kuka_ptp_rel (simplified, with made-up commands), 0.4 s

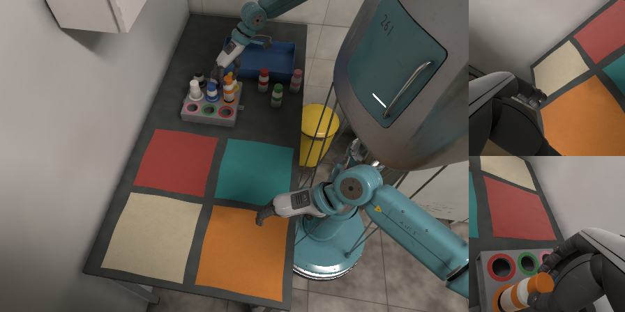R joints -11 46 -10 93 53 -37 -15, 360 -381 146, 0 0 -100, 94 33 0, 25, tips 15 27 124, 21 66 125, 4 67 126. L joints 15 47 -61 122 2 -65 61, 334 170 203, 0 0 -100, -98 19 0, 96, tips 15 12 123, 21 -106 124, 4 -106 125. Torso joints 554. Base. Camera 506 400 885, -11 -53 -84, -98 21 0

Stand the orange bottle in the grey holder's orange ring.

R: PTP_REL {A1 0.61, A2 -0.73, A3 -0.80, A4 -1.51, A5 0.11, A6 0.84, A7 -0.95}
R: GRIP(9.8)
